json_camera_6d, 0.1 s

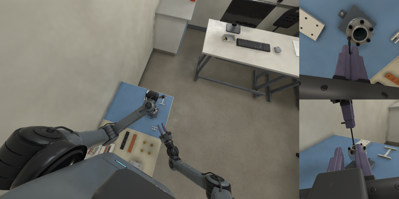R 88 209 808, -41 -86 30, 91 -38 14, 24. L 20 48 858, 0 33 94, 13 94 -33, 4. Base. Camera 1012, 0 -33 -94
{"right": {"position": [0.088, 0.209, 0.808], "rotation": [0.001, -0.330, -0.944, 0.914, -0.382, 0.135], "gripper": 0.024}, "left": {"position": [0.020, 0.048, 0.858], "rotation": [0.992, -0.120, 0.043, 0.128, 0.936, -0.327], "gripper": 0.004}, "base": [0.000, 0.000, 0.000]}

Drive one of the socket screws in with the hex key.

{"right": {"position": [0.088, 0.209, 0.808], "rotation": [0.001, -0.330, -0.944, 0.914, -0.382, 0.135], "gripper": 0.024}, "left": {"position": [0.019, 0.047, 0.859], "rotation": [0.939, 0.326, -0.112, -0.345, 0.886, -0.310], "gripper": 0.000}, "base": [0.000, 0.000, 0.000]}
